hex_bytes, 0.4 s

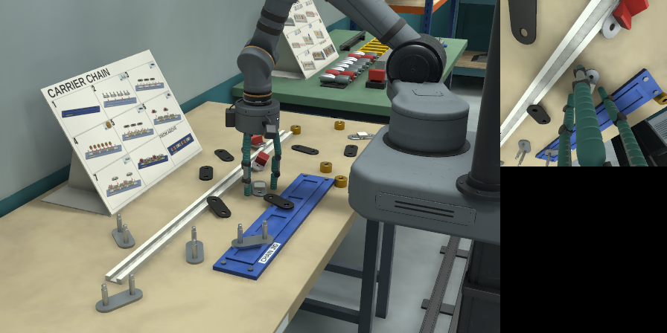R 15 607 1345, -1 100 0, 49 0 87, 66. Base. Camera 1471, 0 39 92, 100 0 0

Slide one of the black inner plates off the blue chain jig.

7E07F67598008028387C9800800800
